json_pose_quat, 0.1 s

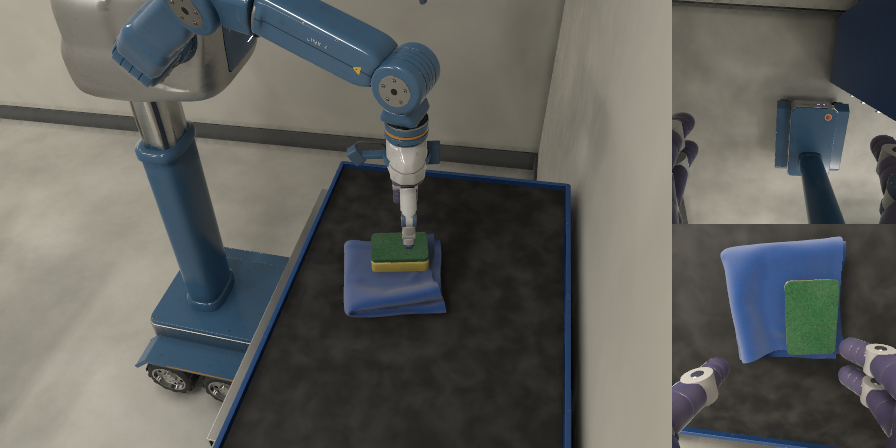R 624 -444 151, 0 0 -100, -23 97 0, 82, tips 0 -50 145, 12 49 146, -12 49 146. L 547 225 246, 0 0 -100, 0 -100 0, 126, tips 0 75 145, 12 -74 147, -12 -74 147. Camera 756 -1120 766, -25 70 -67, 96 27 -8
{"right": {"position": [0.624, -0.444, 0.151], "rotation": [0.001, -0.118, 0.993, 0.002], "gripper": 0.082, "thumb": [0.000, -0.050, 0.145], "index": [0.012, 0.049, 0.146], "middle": [-0.012, 0.049, 0.146]}, "left": {"position": [0.547, 0.225, 0.246], "rotation": [0.000, 1.000, 0.000, -0.001], "gripper": 0.126, "thumb": [0.000, 0.075, 0.145], "index": [0.012, -0.074, 0.147], "middle": [-0.012, -0.074, 0.147]}}

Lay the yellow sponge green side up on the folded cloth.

{"right": {"position": [0.634, -0.462, 0.163], "rotation": [0.001, -0.119, 0.993, 0.002], "middle": [-0.012, 0.050, 0.146]}}
